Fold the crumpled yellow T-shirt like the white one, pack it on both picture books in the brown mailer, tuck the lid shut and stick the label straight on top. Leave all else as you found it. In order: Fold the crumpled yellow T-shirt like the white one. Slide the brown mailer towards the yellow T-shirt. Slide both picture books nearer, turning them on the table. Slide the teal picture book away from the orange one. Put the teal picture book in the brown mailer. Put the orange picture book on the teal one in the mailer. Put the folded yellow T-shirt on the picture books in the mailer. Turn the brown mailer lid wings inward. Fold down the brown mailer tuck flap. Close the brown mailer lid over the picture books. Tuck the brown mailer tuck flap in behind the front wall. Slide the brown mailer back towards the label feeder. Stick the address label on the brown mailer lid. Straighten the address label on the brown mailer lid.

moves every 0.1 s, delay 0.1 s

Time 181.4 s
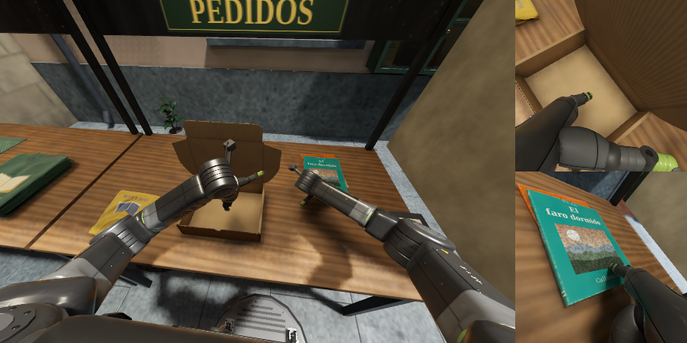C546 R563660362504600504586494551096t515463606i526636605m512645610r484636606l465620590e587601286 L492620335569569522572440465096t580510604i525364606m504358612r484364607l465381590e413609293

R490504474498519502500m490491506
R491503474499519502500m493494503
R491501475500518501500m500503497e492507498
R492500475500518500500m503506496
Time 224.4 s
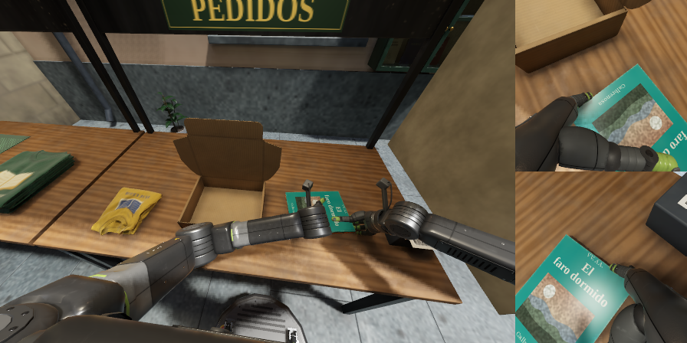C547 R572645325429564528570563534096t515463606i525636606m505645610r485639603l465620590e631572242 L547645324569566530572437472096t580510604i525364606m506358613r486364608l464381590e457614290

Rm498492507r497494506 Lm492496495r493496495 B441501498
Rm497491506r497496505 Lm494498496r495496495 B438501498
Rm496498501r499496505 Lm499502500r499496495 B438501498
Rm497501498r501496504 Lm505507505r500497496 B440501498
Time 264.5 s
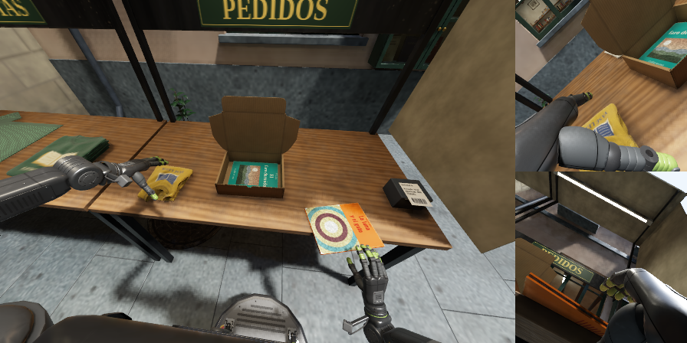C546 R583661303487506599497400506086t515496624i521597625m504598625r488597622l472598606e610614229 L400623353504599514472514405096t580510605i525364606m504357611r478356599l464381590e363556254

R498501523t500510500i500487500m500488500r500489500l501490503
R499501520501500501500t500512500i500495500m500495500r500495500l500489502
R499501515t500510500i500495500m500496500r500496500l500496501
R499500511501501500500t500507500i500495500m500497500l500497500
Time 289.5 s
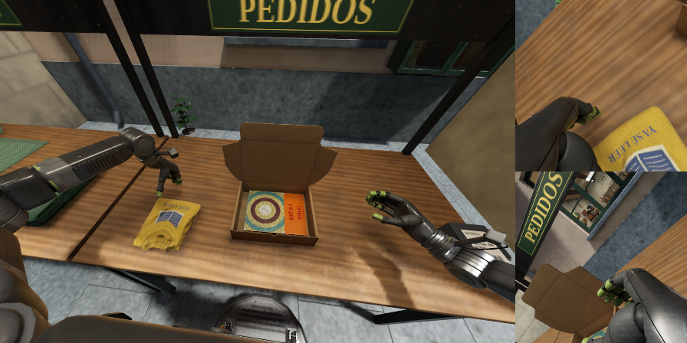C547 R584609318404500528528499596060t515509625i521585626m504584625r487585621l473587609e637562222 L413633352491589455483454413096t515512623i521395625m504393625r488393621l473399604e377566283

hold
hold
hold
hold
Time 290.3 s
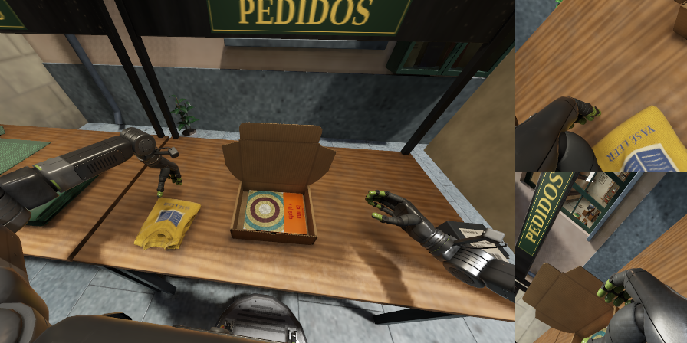C546 R584609319404499528528498596060t515509625i521585626m504584625r487585621l473587609e636562224 L412633354491589455483454413096t515512623i521395625m504393625r488393621l473398604e376567286

hold
hold
hold
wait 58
L500504500499500500500t500493501i500502500m500502500r500502500l500502501
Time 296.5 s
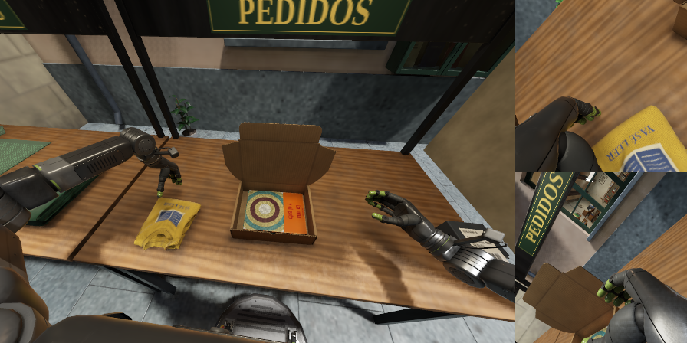C546 R584609319404499528528498596060t515509625i521585626m504584625r487585621l473587609e636562224 L412633354491589455483454413096t515512623i521395625m504393625r488393621l472397603e376567286

L500509500497500501500t500487502i500508501m500508500r500508500l500506503
L500515499495499501500t500483501i500512500m500512500r500513500l500510505
L501519499494499501500t500487500i500507499m500512500r500512500l500511504
L501522498493499501500t500495500i500504498m500512500r500512500l500505502
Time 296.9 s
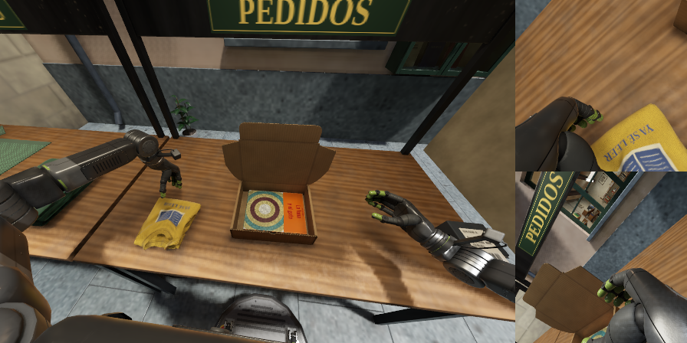C546 R584609319404499528528498596060t515509625i521585626m504584625r487585621l473587609e636562225 L412637354490587451484451415078t515498624i521407627m504403625r488403621l473406607e378568287

L502523499493500501500t500497500m500505500r500505500l500503501
L501523498495499501500i500505500m500505500r500505500
L501523498497500501500t500495500i500501500m500499500
L499520498t500490500i500504500m500501500l500501500
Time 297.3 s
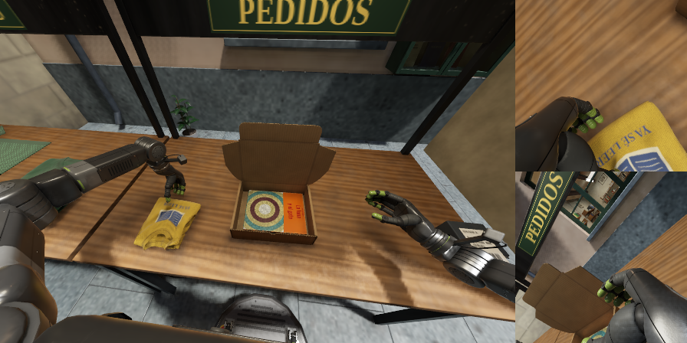C546 R584609319404499528528498596060t515509625i521585626m504584625r487585621l473587609e635562224 L413645353490583444486444419067t515493624i521411625m504411625r488411621l473410609e382572291

L499517498t500499500i500501500
L498513498t500503500i500502500m500503500
L499509499i500501500
L500505500
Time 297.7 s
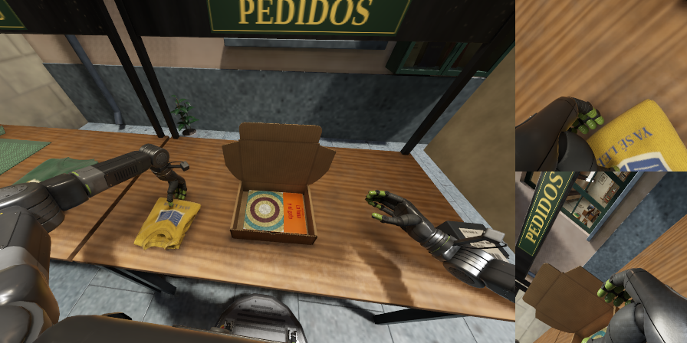C546 R584609319404499528528498596060t515509625i521585626m504584625r487585621l473587609e636562224 L413652352489582444486443419064t515491624i521413625m504412625r488413621l473411609e383574292

hold
hold
hold
L500501498t500497500i500503500m500503500r500503500l499504500
L500503497t500495500i500505500m500505500r500505500l499506500
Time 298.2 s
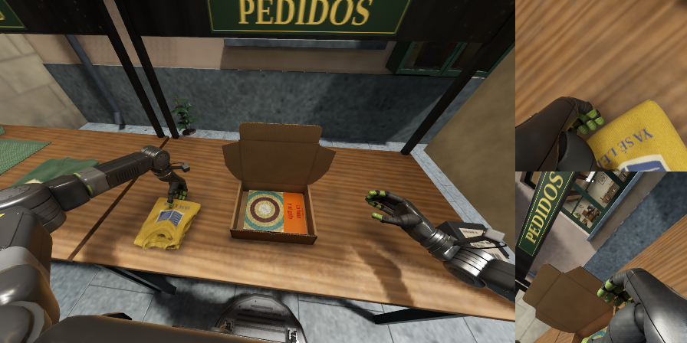C546 R584609319404499528528498596060t515509625i521585626m504584625r487585621l473587609e636562224 L413653352489582444486443419064t515493624i521413625m504413625r488413621l473411609e383575292

L500505496t500495500i500505500m500505500l500506500
L500505496t500495500i500505500m500505500r499505500l500506500
L500506496t500496500i500505500m500505500r499505500l500506500
L499506496t500496500i500505500m500505500r500505500l500506500
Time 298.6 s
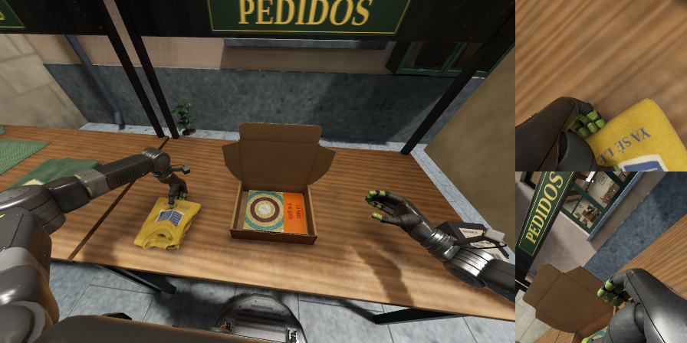C546 R584609319404499528528498596060t515509625i521585626m504584625r487585621l473587609e635562224 L413654351489582444486443419052t515487624i521420625m504419625r488419621l473419609e383576291

L499506496499500500500t500496500i500505500m500505500r500505500l500506500
L499507496t500496500i500504500m500504500r500505500l500506500
L499507496t500496500i500504500m500504500r500505500l500506500
Lt500496500i500504501m500504501r500505500l500505500
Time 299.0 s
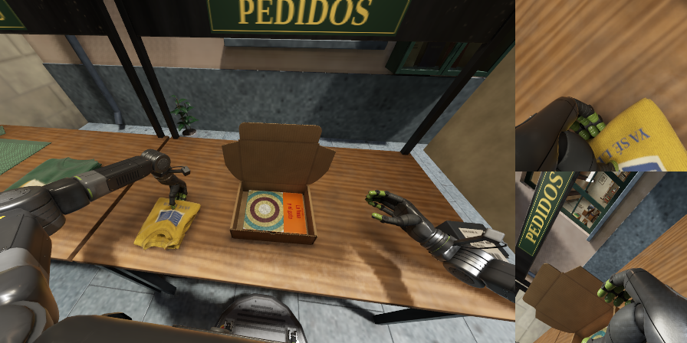C546 R584609319404499528528498596060t515509625i521585626m504584625r487585621l473587609e635562225 L413656351490583445486444419040t515483624i521428625m504427624r487425621l473427609e383576291

Lt500496500m500503501r500505500l500505500
L498505496t500496500i500504500m500503501r500505500l500505500
Lt500495500i500505500m500504500r500505500l500505500
Lt500495500i500505500m500504500r500505500l500505500
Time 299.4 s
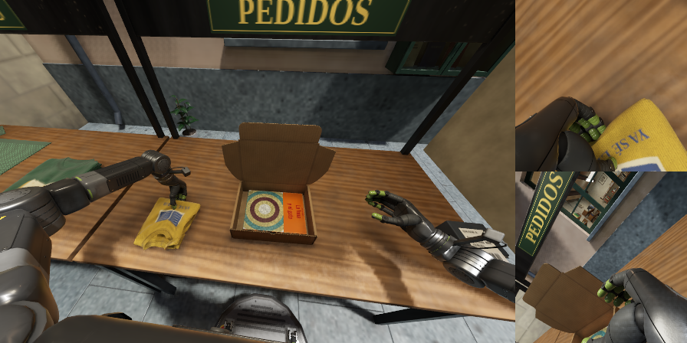C546 R583609319404499528528498596060t515509625i521585626m504584625r487585621l473587609e635562225 L413656351490583445486444418030t515478624i521433625m504433625r487431621l473433609e383576291

Lt500495500i500504500m500503501r500505500l500504500
Lt499495500i500505500m500503501r500505500l500504500
Lt499495500i500505500m500503501r500505500l500504500
Lt500495500i500505500m500504500r500505500l500504500
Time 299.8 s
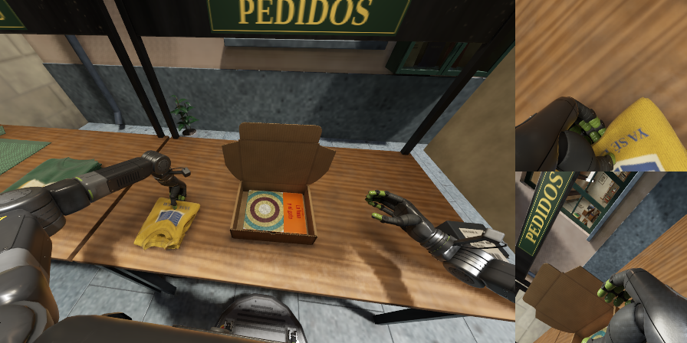C546 R584609319404499528528498596060t515509625i521585626m504584625r487585621l473587609e635562224 L413657350489582444486443419019t515473624i521439625m504439625r487437621l473438609e383577291

L500501498t500495500i500505500m500504500r500505500l500504500
Lt500494500i500505500m500504500r500505500l500504500
Lt500494500i500505500m500504501r500505500l500504500
Lt500494500i500506500m500504501r500505500l500504500
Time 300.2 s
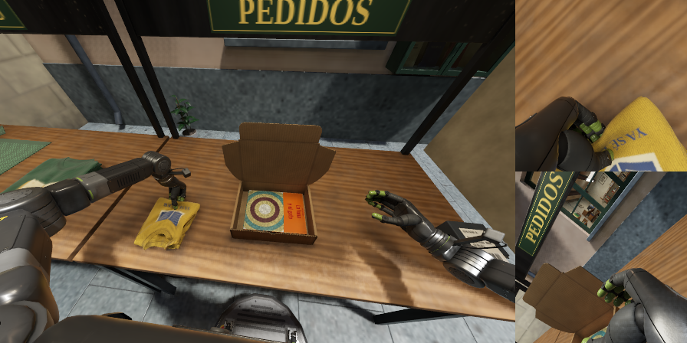C546 R584609319404499528528498596060t515509625i521585626m504584625r487585621l473587609e636562224 L413657350489582444486443419008t515467625i521444626m504443625r487443622l473443609e383577291

Lt500494499i500506499m500505500r500505500l500505500
Lt500493499i500507498m500506499r500505500l500505500
Lt500492499i500506498m500506499r500505500l500505500
Lt500496499m500506499r500505500
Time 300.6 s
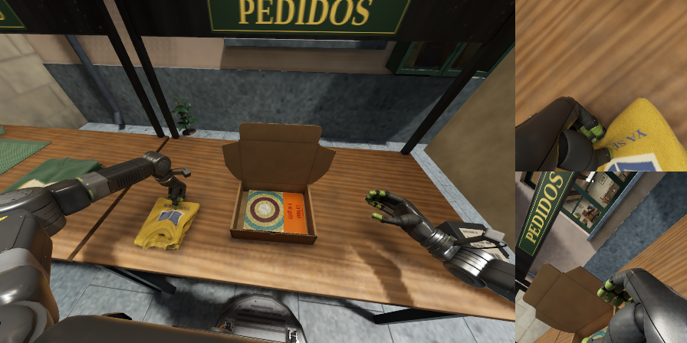C546 R584609319404499528528498596060t515509625i521585626m504584625r487585621l473587609e635562224 L413657350489582444486443419002t515466625i521448626m504448626r487449622l473449609e383577291

Lt501488496i500506498m500503498
Lt502480493i499511496m500505497
Lt503473490i498514494m500506496
hold
Lm501506497
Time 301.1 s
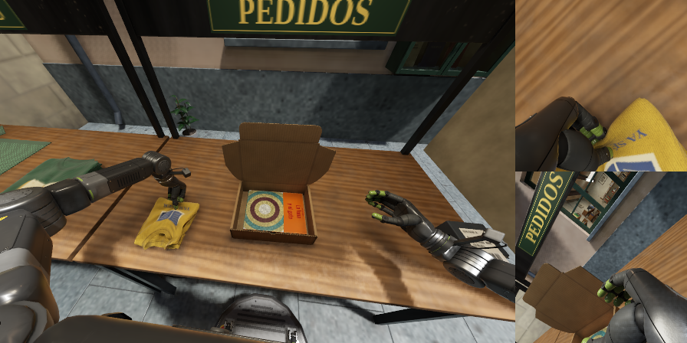C546 R584609319404499528528498596060t515509625i521585626m504584625r487585621l473587609e635562224 L413657350489582444486443419000t514465625i521449626m504450625r487453622l473451609e383577291

Li501514495
hold
hold
L499499500
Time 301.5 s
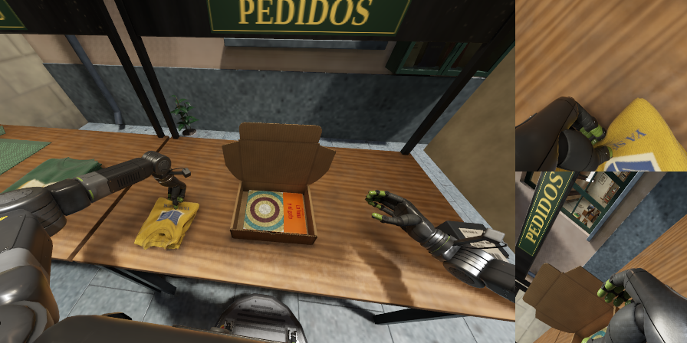C546 R584609319404499528528498596060t515509625i521585626m504584625r487585621l473587609e635562224 L413657350489582444486443419000t515464625i521449626m504450626r487453622l473451609e383577291

L500498500
L500497500
L500497500501500500500
L500496499
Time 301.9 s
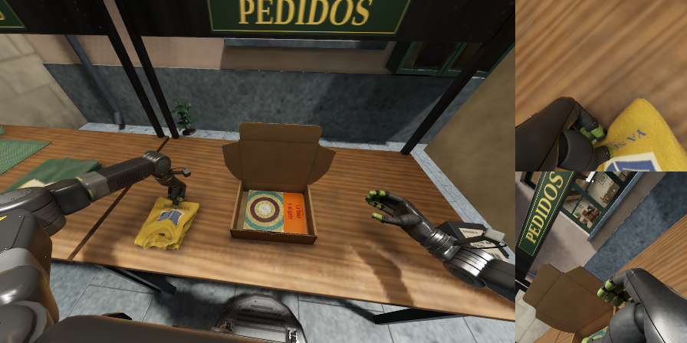C546 R584609319404499528528498596060t515509625i521585626m504584625r487585621l473587609e636562224 L413657350489582444486443419000t515464625i522449626m504450626r487452622l473451609e383577291

L500494499502500500500
L499492499503500499500
L499489499503500499500
L500487498503500499500
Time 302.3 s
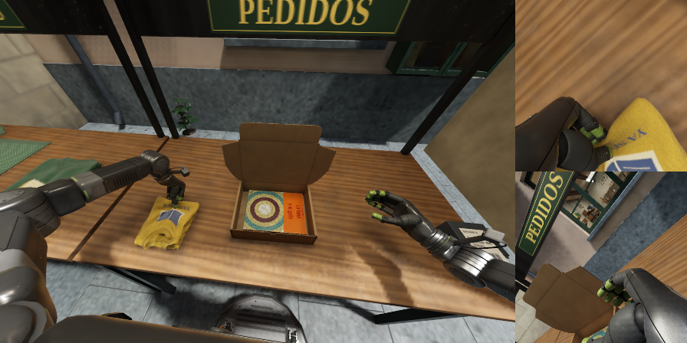C546 R584609319404499528528498596060t515509625i521585626m504584625r487585621l473587609e636562224 L413655350490584446486445418000t515464625i522449626m504450626r487453622l473451609e382576289

L500485498504500499500
L499484497505500499500
L499483496505500499500e490488490
L499481495505500499500
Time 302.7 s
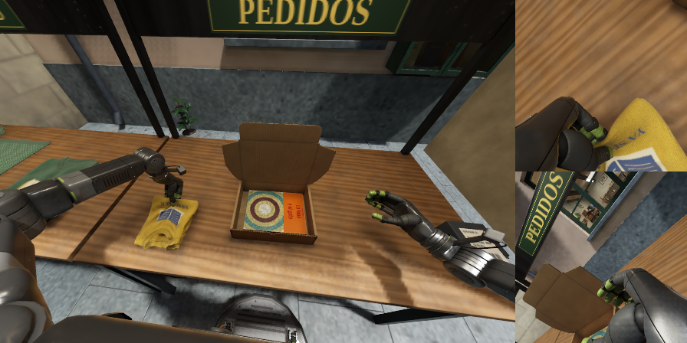C546 R584609319404499528528498596060t515509625i521585626m504584625r487585621l473587609e636562224 L413649349491587451485450415000t515464625i522449626m504450626r487453622l473451609e378573286

L500481495505500499500
L500482495505500499500
L500485496
hold
